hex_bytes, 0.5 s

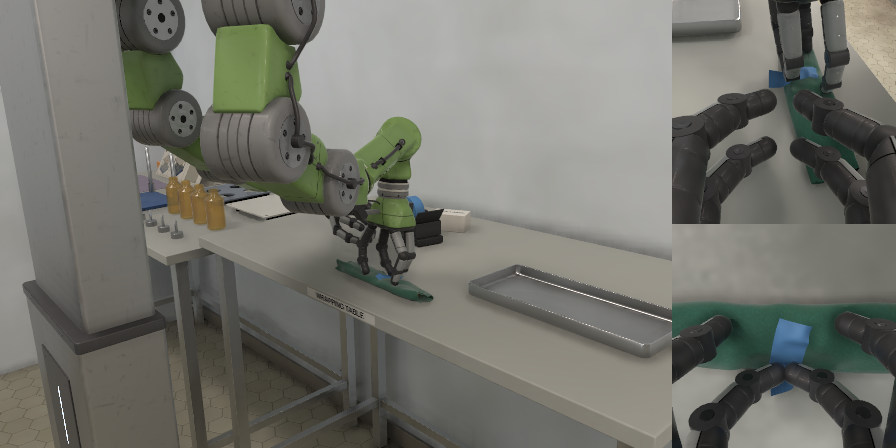R 82 415 1122, -9 99 -7, -62 0 78, 65, tips 18 -41 146, 18 41 147, -18 7 145, -18 -6 145. L 44 369 1251, 40 40 -82, -90 0 -44, 10, tips 19 13 147, 18 -13 146, -18 -12 147, -18 12 147. Base. Camera 1321, -1 27 96, 100 4 0

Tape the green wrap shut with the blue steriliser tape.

82F7FA8128008008007AC800800800800800800800800800800800800800800800800800800EC7800800800800800800800800800800800800800800800
